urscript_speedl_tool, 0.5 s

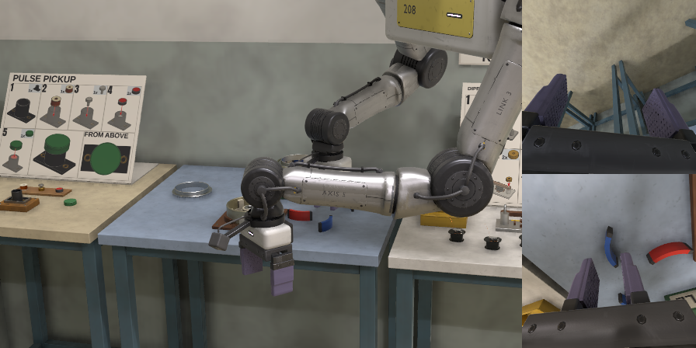R 126 645 1828, 0 100 0, -84 0 54, 30. L -12 629 1399, 0 100 0, -49 0 87, 94. Camera 710, -1 30 95, 100 3 0

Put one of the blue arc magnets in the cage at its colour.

speedl(in_tool([0.003, 0.003, 0.065, 0.00, 0.00, 0.00]), a=5) # right
rq_move(174) # right
speedl(in_tool([0.000, 0.000, 0.000, 0.00, 0.00, 0.00]), a=5) # left
rq_move(0) # left
